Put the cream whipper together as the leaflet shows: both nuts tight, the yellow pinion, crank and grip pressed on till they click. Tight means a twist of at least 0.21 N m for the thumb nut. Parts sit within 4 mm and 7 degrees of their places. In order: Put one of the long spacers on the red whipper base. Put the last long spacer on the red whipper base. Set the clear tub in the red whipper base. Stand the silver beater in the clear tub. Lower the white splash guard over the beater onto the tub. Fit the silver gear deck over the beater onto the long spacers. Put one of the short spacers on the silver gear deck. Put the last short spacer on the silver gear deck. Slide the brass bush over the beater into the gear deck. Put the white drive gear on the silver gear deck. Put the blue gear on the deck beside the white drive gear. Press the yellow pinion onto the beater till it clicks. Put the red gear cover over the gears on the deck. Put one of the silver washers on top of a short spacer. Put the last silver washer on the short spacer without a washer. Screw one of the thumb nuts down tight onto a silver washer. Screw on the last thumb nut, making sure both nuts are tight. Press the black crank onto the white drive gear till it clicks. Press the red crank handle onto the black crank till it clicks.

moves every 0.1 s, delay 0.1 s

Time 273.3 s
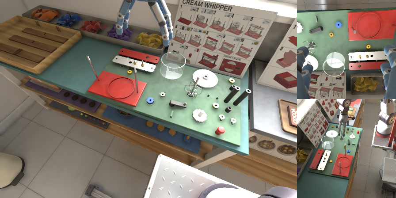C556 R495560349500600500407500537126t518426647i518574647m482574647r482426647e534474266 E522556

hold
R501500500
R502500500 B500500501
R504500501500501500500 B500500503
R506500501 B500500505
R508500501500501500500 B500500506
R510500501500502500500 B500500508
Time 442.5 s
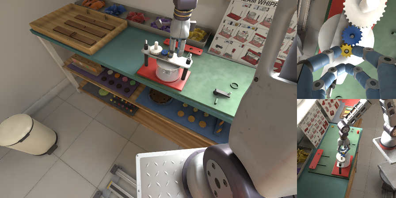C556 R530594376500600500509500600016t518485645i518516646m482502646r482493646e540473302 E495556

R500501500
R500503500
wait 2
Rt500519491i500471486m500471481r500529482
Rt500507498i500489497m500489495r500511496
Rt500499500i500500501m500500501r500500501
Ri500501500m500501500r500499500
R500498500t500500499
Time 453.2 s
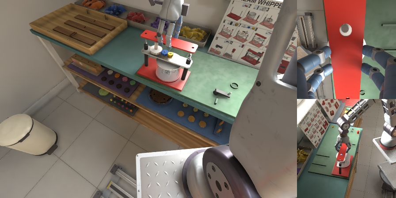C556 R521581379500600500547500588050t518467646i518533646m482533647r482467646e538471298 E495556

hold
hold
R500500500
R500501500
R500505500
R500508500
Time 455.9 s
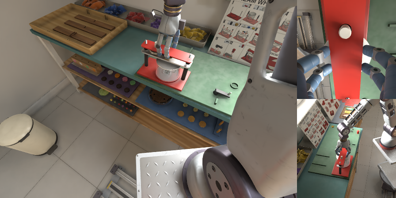C556 R521592378500600500547500588054t518465646i518535646m482535647r482465646e537474303 E495556

R500496500t500497500i500503500m500502500r500498500
R500492500t500493500i500506500m500507500r500493500
R500489500t500495500m500506500r500494500
R499489500m500504500r500496500
R499493500i500501500m500501500
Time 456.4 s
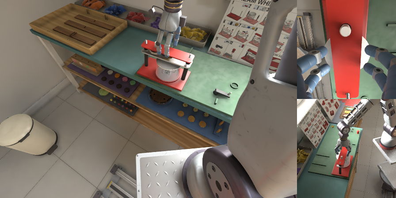C556 R521588378500600500547500588065t518459646i518540646m482541647r482459647e537473302 E495556

hold
hold
hold
R503492499500501500500t500504500i500496500m500497500r500504500
R507483497500503500500t500507500i500493500m500493500r500507500
R517480491500509500500t500510500i500490500m500490500r500510500
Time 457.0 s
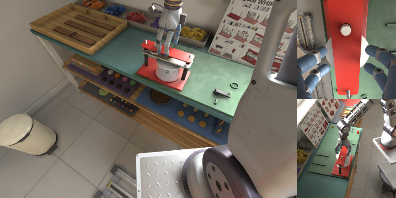C556 R521586378500600500548500588064t518460646i518540646m482541647r482460647e538472300 E495556

R527483485500515500500t500511500i500489500m500488500r500511500
R532489481500518500500t500501500i500498500m500498500r500502500
R533496480500519500500t500506499i500491498m500491498r500509498
R533500481500519500500t500502500i500499500m500498500r500501500
R534502481499519499500t500505500i500496500m500495500r500504500
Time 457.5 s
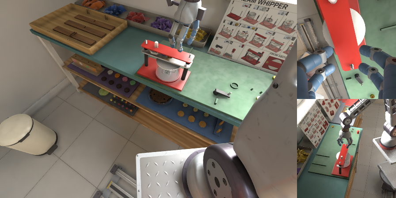C556 R535579370499600500569500572043t518470646i518530646m482530646r482470646e544467289 E495556

R534504481499520499500t500504499i500494499m500494499r500506499
R534505481500519500500t500511497i500483496m500483496r500517496
R534504480500519500500t500500501i500499501m500500501r500501501
R534504481500519499500m500505502r500496502
R534504481500519499500t500495502m500508502
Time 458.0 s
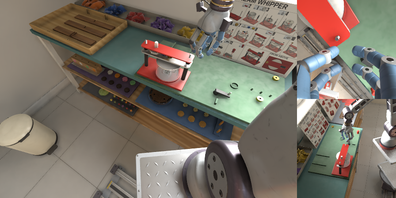C556 R554580360499600500591501542021t518480645i518517644m482517645r482483644e549465281 E495556

R534504481500519500500
R533503481500519500500
R533504481499519499500i500501500
R534505481499519499500
R534505481500519499500
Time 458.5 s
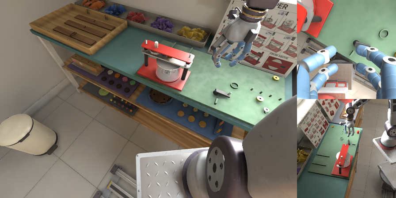C556 R573583350499600500600501507033t518475647i518524647m482525647r482475647e553464276 E495556

R533504481500519499500
R533505481499519500500
R533507481499519500500
R534508482500520499500
R534508481500519499500
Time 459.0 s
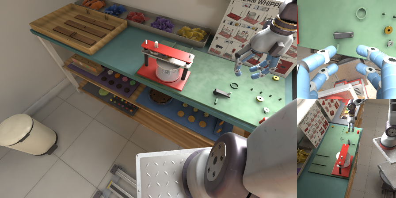C556 R591586339499600500596501471034t518475647i518525647m482525647r482475647e557464274 E495556

R533510481500519499500
R533513481500519499500
R533515482499519499500
R534519482499519500500
R533524482500519500500
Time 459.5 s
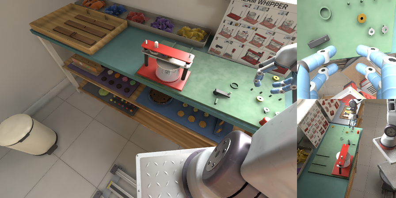C556 R609592329500600500579500438034t518475647i518525647m482525647r482475647e564465276 E495556

R530533483500517499500
R525540485500514499500
R517540490500509499500
R508534495500505499500
R502525498
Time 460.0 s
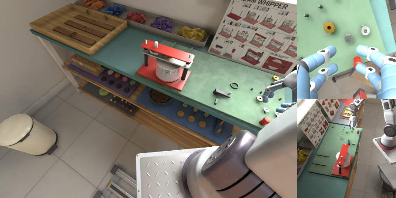C556 R624610321499600501558501419034t518475647i518525647m482525647r482475647e581472284 E495556

R500516499
R500507500
hold
hold
R500505501
